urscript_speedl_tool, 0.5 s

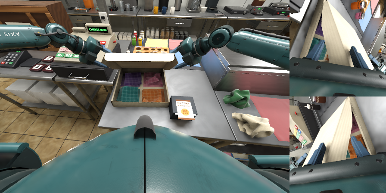R 146 285 455, -56 71 43, 71 68 -21, 70. L -188 284 461, 59 71 39, 72 -68 15, 70. Base. Head 0 52. Camera 495, 0 79 62, 100 0 0

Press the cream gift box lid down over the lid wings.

speedl(in_tool([-0.011, 0.004, -0.004, 0.00, 0.00, 0.00]), a=5) # right
rq_move(93) # right
speedl(in_tool([-0.011, -0.002, -0.004, 0.00, 0.00, 0.00]), a=5) # left
rq_move(92) # left
set_base([0.000, 0.000, 0.000])
set_head([0.00, 0.00])
